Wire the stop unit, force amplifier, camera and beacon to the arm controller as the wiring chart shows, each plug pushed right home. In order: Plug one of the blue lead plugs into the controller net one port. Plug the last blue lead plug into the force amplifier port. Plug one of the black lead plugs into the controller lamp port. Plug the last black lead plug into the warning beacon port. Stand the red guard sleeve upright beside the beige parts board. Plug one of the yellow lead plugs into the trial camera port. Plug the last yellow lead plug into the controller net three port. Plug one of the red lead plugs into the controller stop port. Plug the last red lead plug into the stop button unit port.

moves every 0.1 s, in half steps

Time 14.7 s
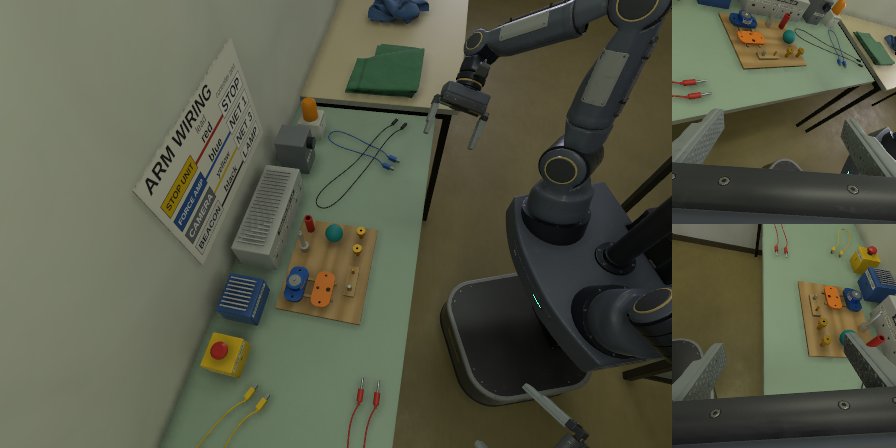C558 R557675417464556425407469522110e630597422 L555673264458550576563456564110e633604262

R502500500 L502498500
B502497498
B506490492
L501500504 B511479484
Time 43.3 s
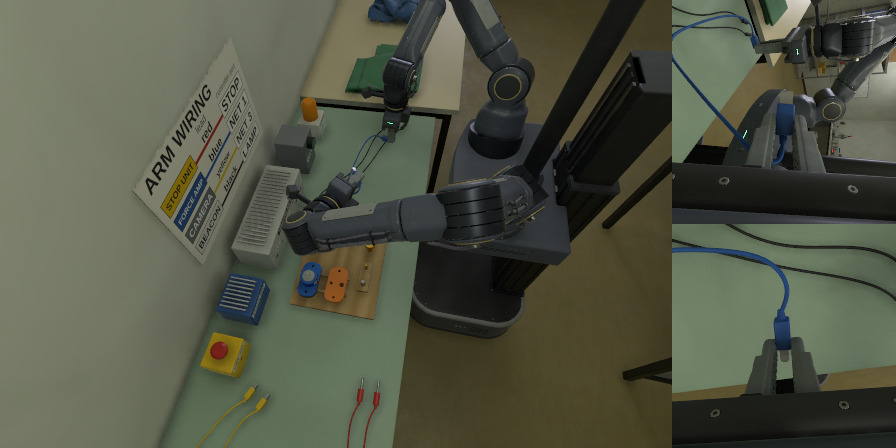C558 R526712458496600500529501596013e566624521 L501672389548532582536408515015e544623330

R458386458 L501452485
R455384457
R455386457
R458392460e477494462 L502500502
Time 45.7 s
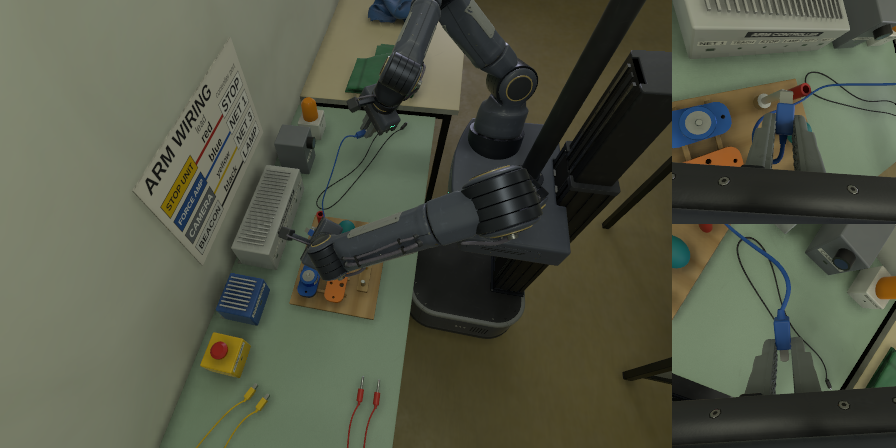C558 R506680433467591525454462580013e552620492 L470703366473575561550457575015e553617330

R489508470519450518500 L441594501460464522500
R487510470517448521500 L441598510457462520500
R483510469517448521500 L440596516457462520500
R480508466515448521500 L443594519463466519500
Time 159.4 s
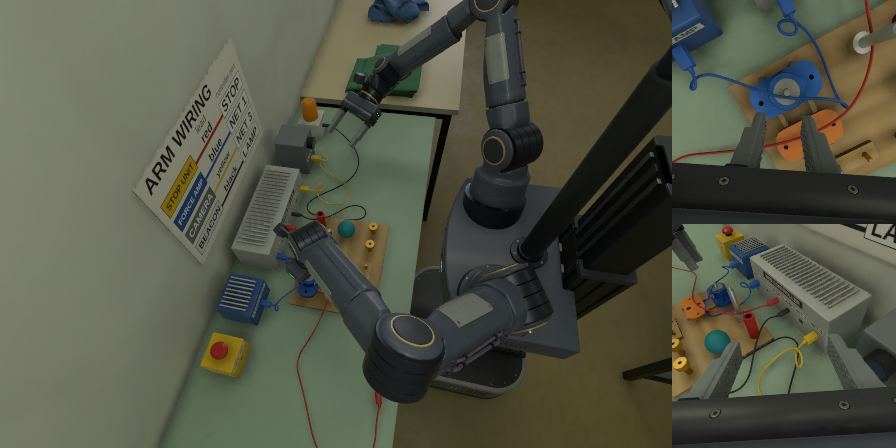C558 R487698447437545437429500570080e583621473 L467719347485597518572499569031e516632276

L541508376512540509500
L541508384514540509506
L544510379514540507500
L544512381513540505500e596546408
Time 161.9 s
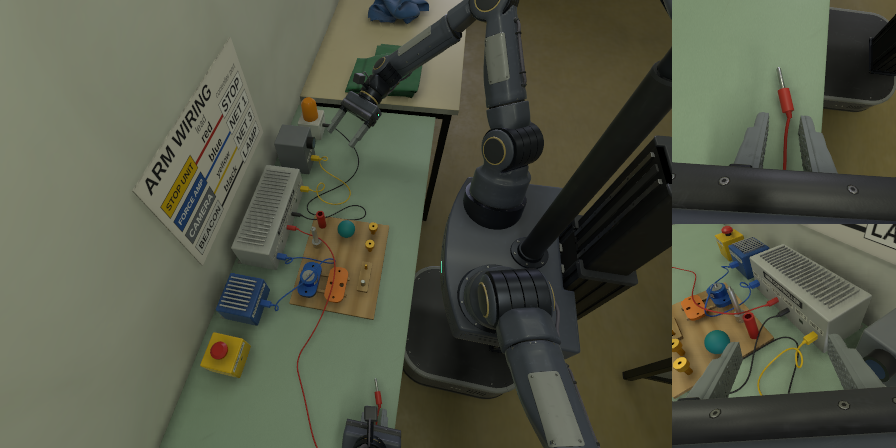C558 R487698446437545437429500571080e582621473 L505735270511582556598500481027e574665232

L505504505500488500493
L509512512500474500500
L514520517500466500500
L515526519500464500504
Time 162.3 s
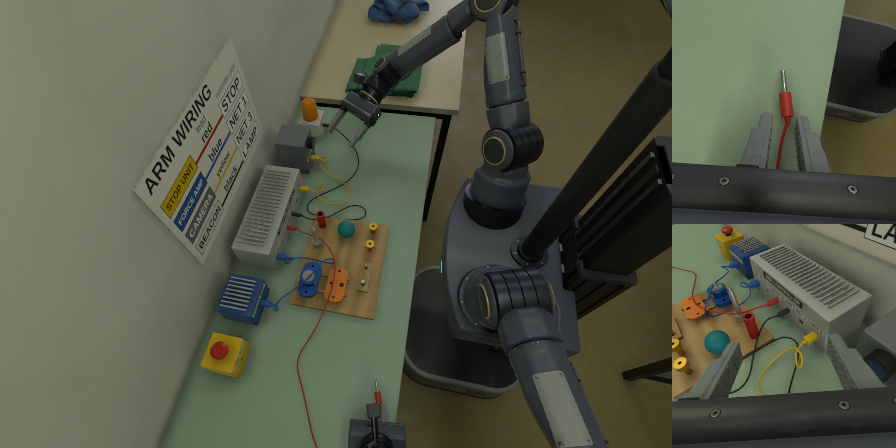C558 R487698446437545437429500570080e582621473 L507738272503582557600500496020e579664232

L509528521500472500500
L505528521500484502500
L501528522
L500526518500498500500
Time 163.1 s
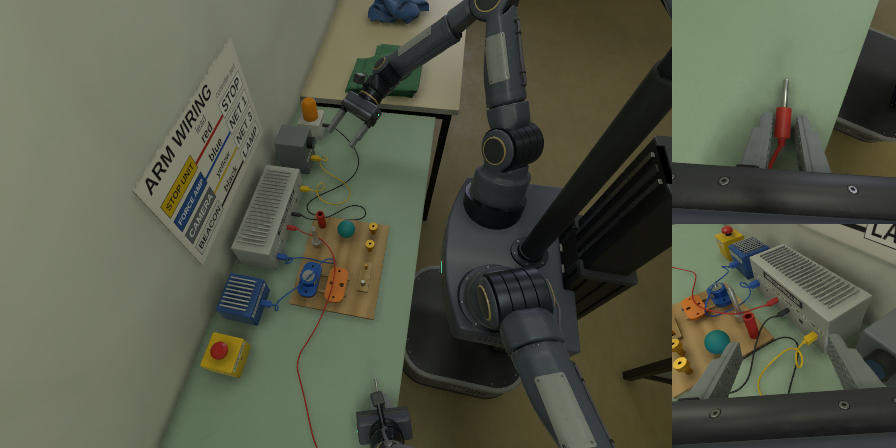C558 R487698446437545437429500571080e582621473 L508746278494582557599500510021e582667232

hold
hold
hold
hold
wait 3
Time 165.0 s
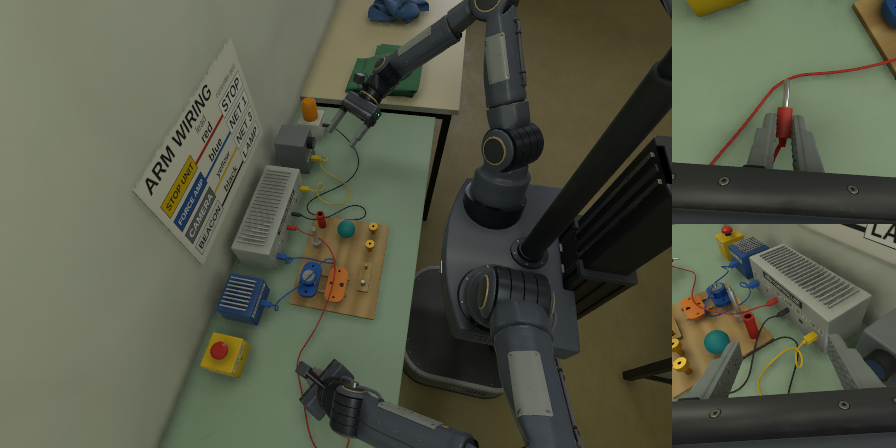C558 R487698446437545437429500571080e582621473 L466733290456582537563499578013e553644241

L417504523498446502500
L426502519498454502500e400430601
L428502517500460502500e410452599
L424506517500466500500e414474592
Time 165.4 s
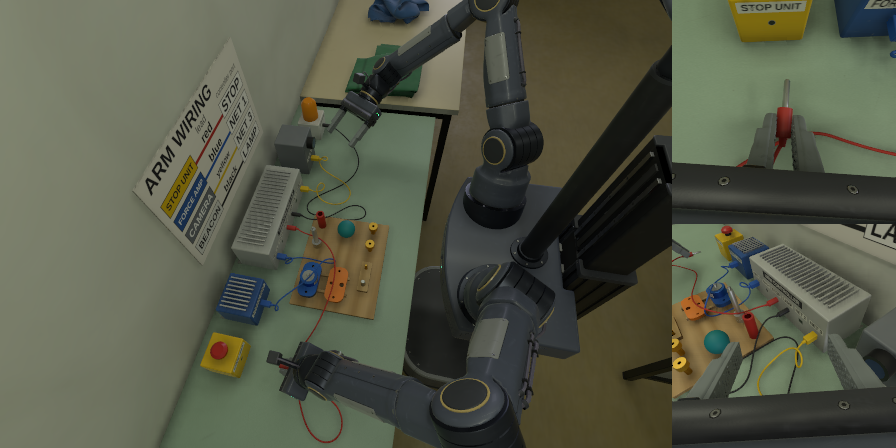C558 R487698446437545437429500571080e582621473 L450734294446582520534499594013e532631260

L422506518498474500500e425496575
L435510513498486500500
L454510506
L478506501
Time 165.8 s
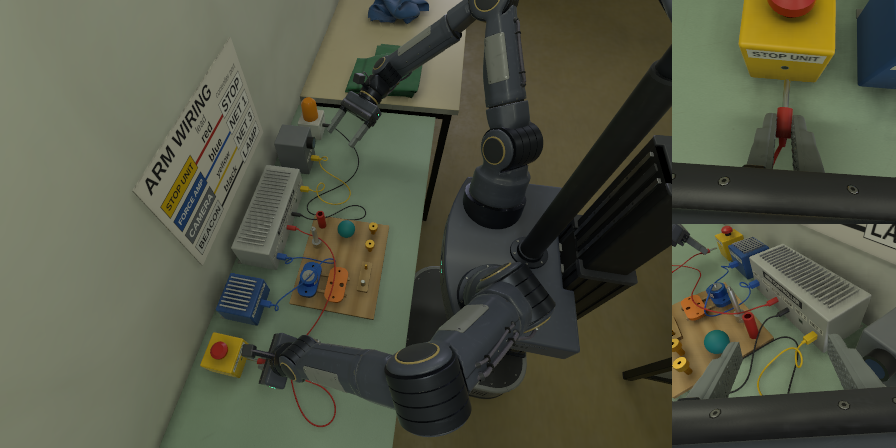C558 R487698446437545437429500571080e583621473 L436736297444582513522500597013e521633269

hold
hold
L498504500500498500500
L492508500
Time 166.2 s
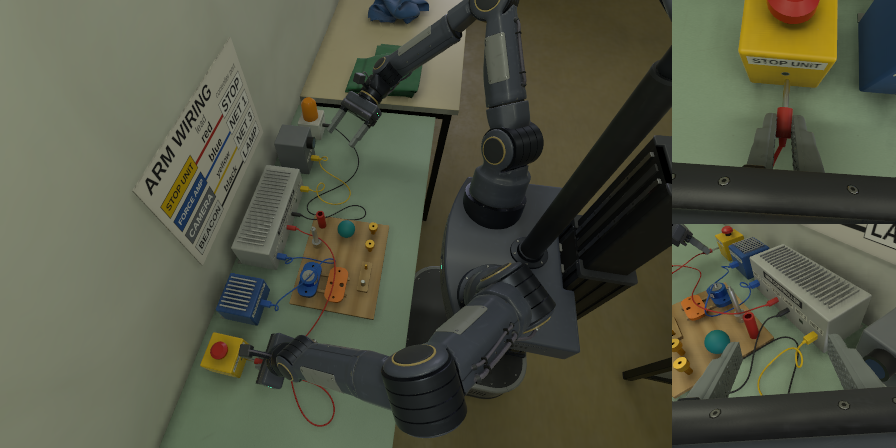C558 R487698446437545437429500571080e583621473 L435737297444582513522500598013e520634269

L488506501500498500500
L487500499
L488498501
L488498501
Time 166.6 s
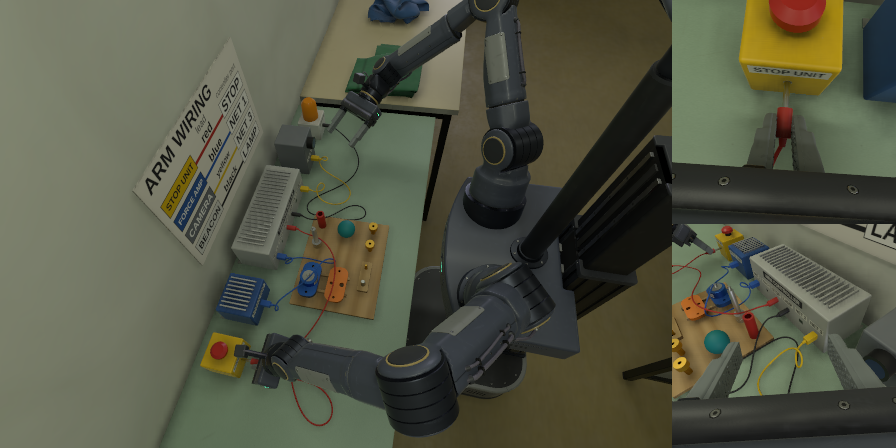C558 R487698446437545437429500571080e583621473 L432738297444582512521500598013e518636269

L492498502
hold
hold
hold
L492498502
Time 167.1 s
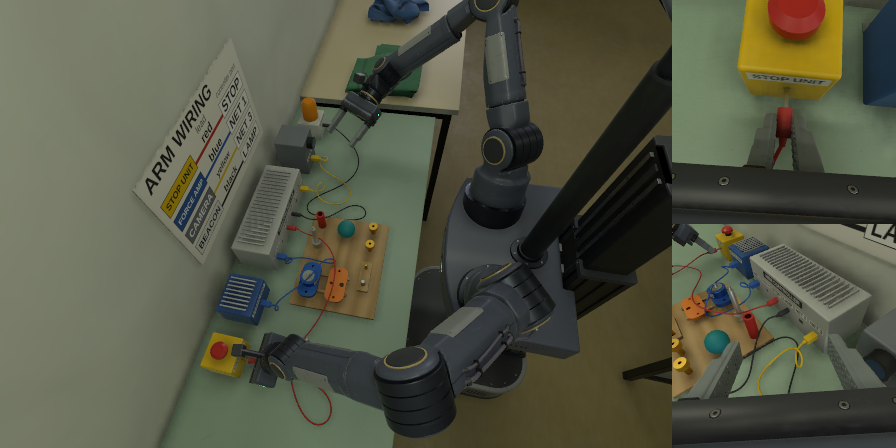C558 R487698446437545437429500571080e583621473 L431738298444582512521500598013e518637269

L482498504
L477498505
L475498506
L473498506
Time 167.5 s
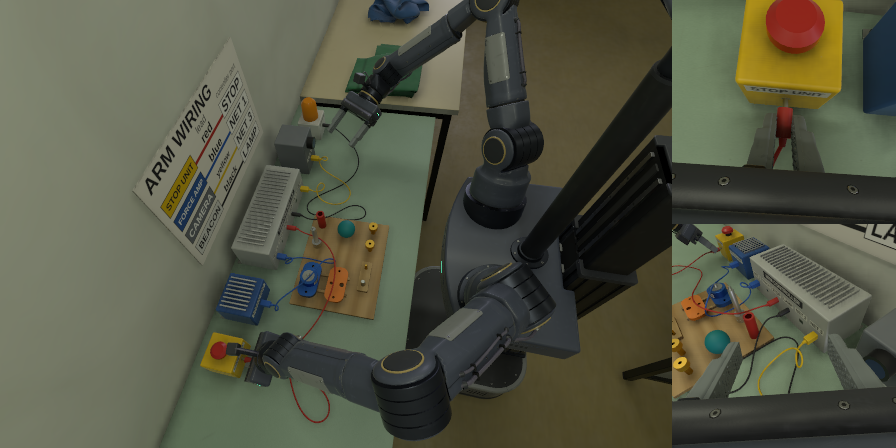C558 R487698446437545437429500570080e582621473 L428738298445582512521500598013e516640268

L468498505
hold
L486498501
hold
hold
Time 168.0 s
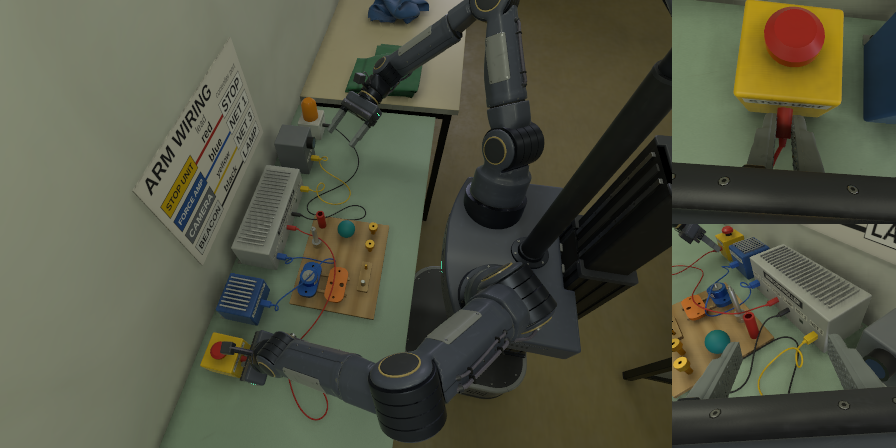C558 R487698446437545437429500570080e582621473 L426738299445583512521500598013e515642268

L496496501
L506496501
L508496500
hold
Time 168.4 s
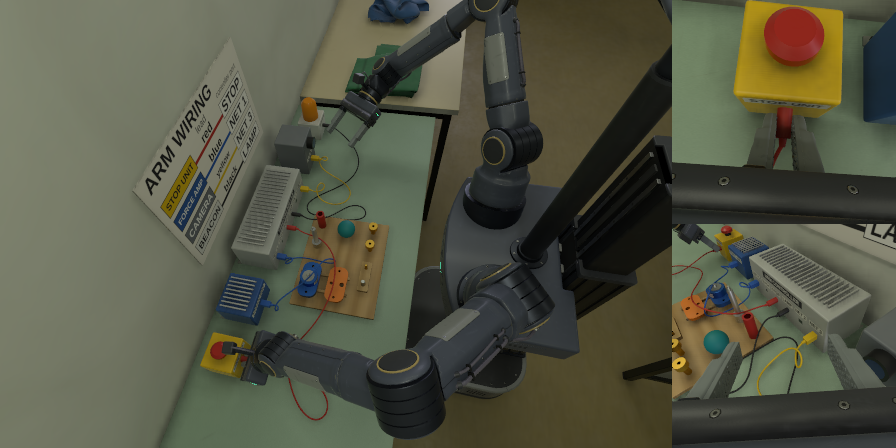C558 R486699447437545437429500571080e582621473 L426738299444582512521500598013e515640269

hold
hold
L506496501500500500515
hold
hold
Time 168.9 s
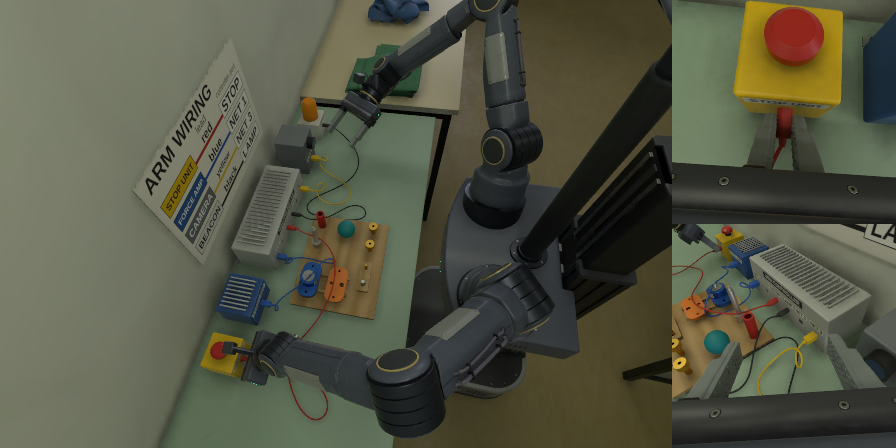C558 R487698446437545437429500571080e583621473 L426738299444582512521500598019e515640269

hold
hold
hold
hold
hold
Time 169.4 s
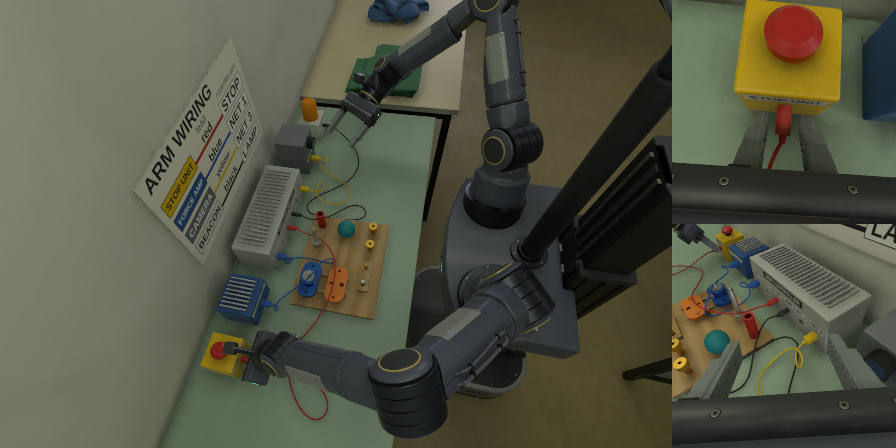C558 R487698446437545437429500570080e583621473 L426737299444582512521500598028e516640269

R522492515502504500503 L512478497
R543486533503508495509 L525454494500500500507
R567492552506520490500 L545432490500504502500
R584506561509530486517 L561428488500508502520
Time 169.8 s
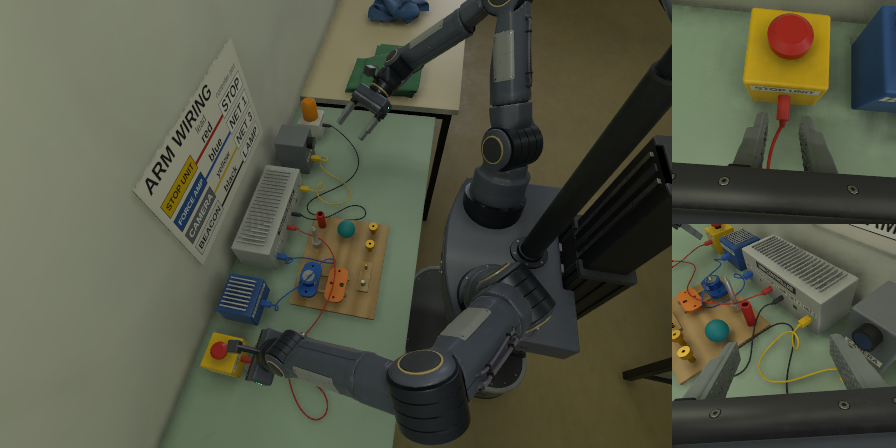C558 R496697454434550445436501577091e588616469 L432728298444582513522500597028e522634267

R596516568510538481500 L580434484503514505500
R600518569512540479508 L594444480504518507537
R595518566512540479500 L597456478504522507500
R590518563510538481505 L596460478504524507525
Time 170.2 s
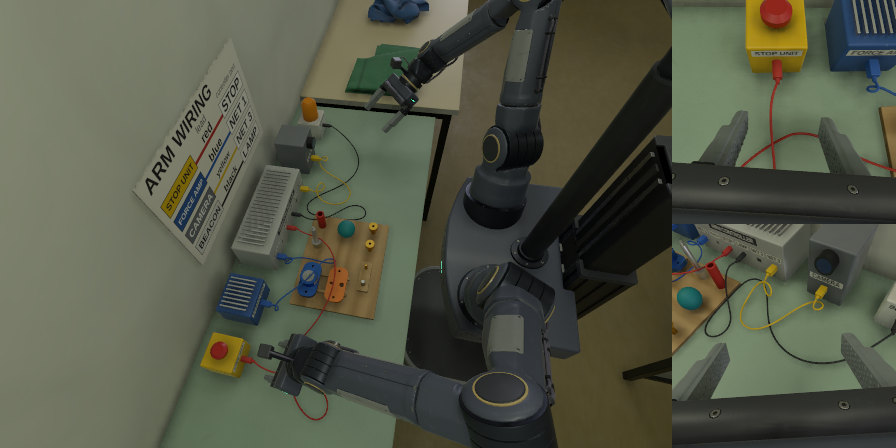C558 R516701468429564469461502592110e598606456 L451717293442579522535500594072e542625259

R578516554509532484500 L593466477506522507500e613506445
R566512544507526486500 L591466477506522507500
R546506532506518490500 L590466479504522507517
R527502518503510495500 L597464476504524509500
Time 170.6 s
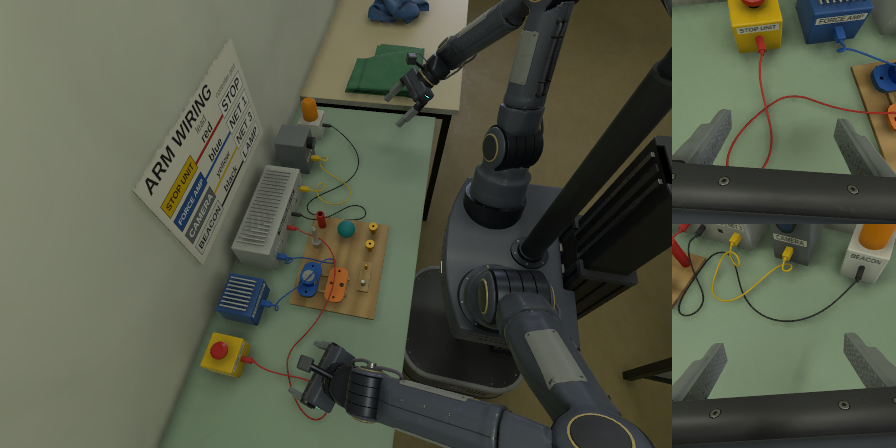C558 R528703477431570484477500597110e601602448 L470710289442575533549500587099e566628248

L599462475504524509514
L591464477506522509500
R500500500 L572472483504518507500e603572476
L539486491e556552485
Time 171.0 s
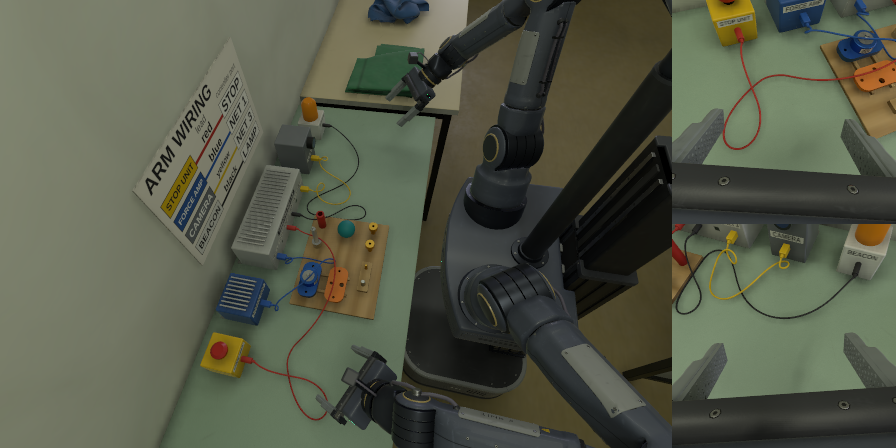C558 R529703477431571484478500598110e601602448 L487704285443571542560501580110e592641242

hold
hold
L500498498
hold
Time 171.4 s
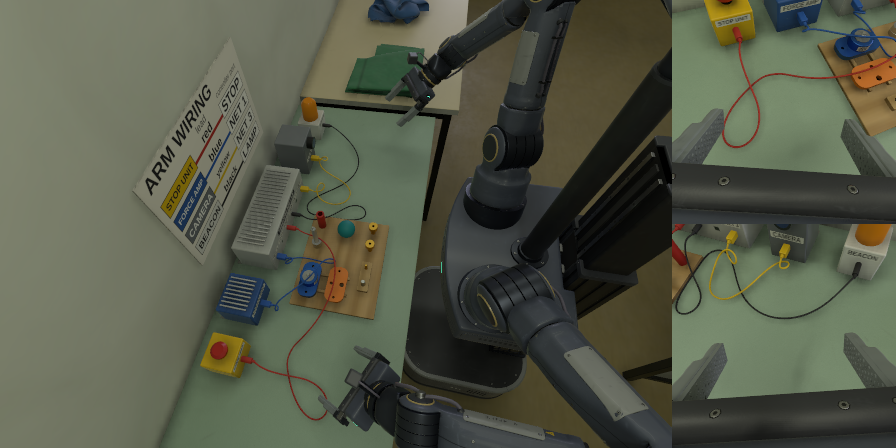C558 R528703477431571484478500597110e601602448 L487704285444571543561501579110e594644241

hold
hold
hold
hold
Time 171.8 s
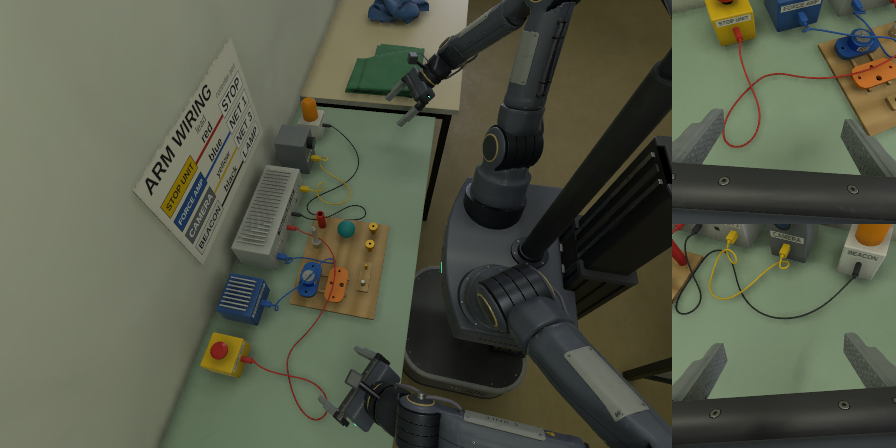C558 R528703477431571484478500597110e601602448 L487704285444571543561500580110e594644241

hold
hold
hold
hold
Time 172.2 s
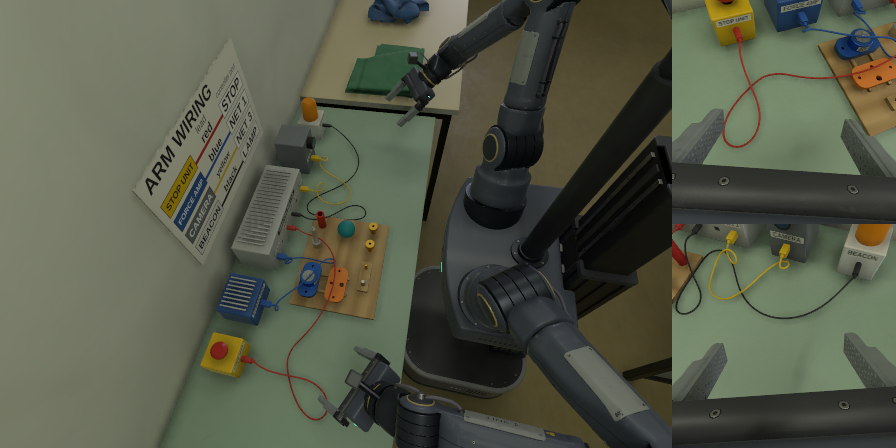C558 R528703477431571484478500597110e601602448 L487704285444571543561500580110e594644241

done
